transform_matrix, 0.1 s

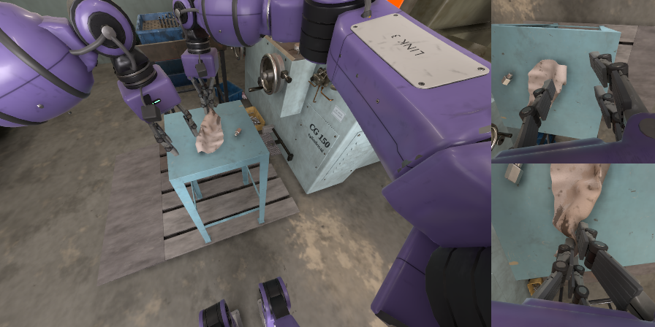R 737 -68 848, -9 3 -100, 35 94 -1, 0. L 573 38 880, 3 -15 -99, -26 96 -15, 60. Camera 210 -24 1200, 55 -19 -81, -33 -95 0
right matrix: -0.931 0.353 -0.090 0.737 0.352 0.936 0.028 -0.068 0.094 -0.005 -0.996 0.848; gripper: 0.000
left matrix: -0.966 -0.257 0.026 0.573 -0.258 0.955 -0.147 0.038 0.013 -0.148 -0.989 0.880; gripper: 0.060

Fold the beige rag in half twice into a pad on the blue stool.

right matrix: -0.931 0.353 -0.090 0.737 0.352 0.936 0.029 -0.068 0.094 -0.005 -0.996 0.848; gripper: 0.005
left matrix: -0.995 -0.101 0.028 0.575 -0.103 0.988 -0.113 0.027 -0.016 -0.115 -0.993 0.877
